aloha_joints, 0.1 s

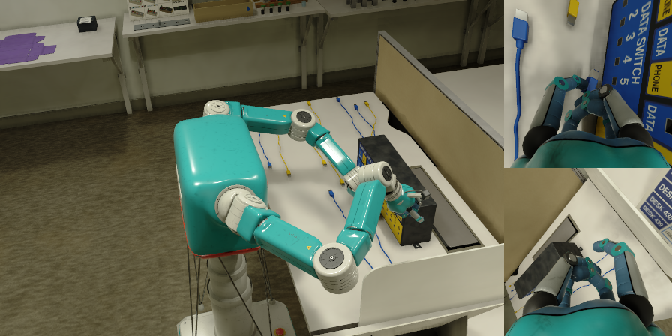R joints 65 78 -38 118 -112 82 53, 532 -337 1025, 64 0 -77, -77 0 -64, 0, tips 0 14 99, 19 0 123, 0 -15 78, -18 0 123. L joints 84 12 -92 63 -122 94 132, 555 116 756, 33 55 -77, 39 66 64, 0, tips 0 -15 98, 9 0 119, 0 16 74, -15 0 122. Torso joints 362. Base. Camera -98 -1352 2014, 13 80 -58, 98 -21 -7
[1.461, 0.217, -1.610, 1.099, -2.133, 1.649, 2.305, 0.00, 0.000, -0.015, 0.098, 0.009, 0.000, 0.119, 0.000, 0.016, 0.074, -0.015, 0.000, 0.122, 1.126, 1.365, -0.670, 2.051, -1.955, 1.423, 0.931, 0.00, 0.000, 0.014, 0.099, 0.019, 0.000, 0.123, 0.000, -0.015, 0.078, -0.018, 0.000, 0.123, 0.362, 0.000, 0.000, 0.000]

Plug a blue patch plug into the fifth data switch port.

[1.482, 0.351, -1.643, 1.365, -2.194, 1.583, 2.253, 0.00, 0.000, -0.023, 0.085, -0.004, 0.000, 0.111, 0.000, 0.017, 0.079, -0.003, 0.000, 0.116, 1.125, 1.365, -0.670, 2.052, -1.956, 1.422, 0.932, 0.00, 0.000, 0.024, 0.085, 0.018, 0.000, 0.123, 0.000, -0.017, 0.080, -0.018, 0.000, 0.123, 0.362, 0.000, 0.000, 0.000]
